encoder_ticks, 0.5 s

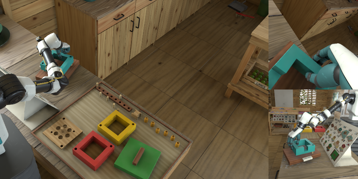R joints 19 49 71 20 -70 44, 445 -663 95, -4 1 -100, 56 -83 -3, 19, tips 18 39 125, 22 74 128, 3 72 129, -10 40 66, -21 39 60. Torso joints 459. Base. Camera -821 17 1288, 46 -52 -72, -67 -73 10
2262,2605,2854,2281,1249,2550,19,18,39,125,22,74,128,3,72,129,-10,40,66,-21,39,60,459,0,0,2048

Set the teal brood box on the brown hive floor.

2262,2603,2847,2282,1254,2548,4,18,67,112,22,60,126,4,58,125,-10,40,66,-21,39,60,459,0,0,2048
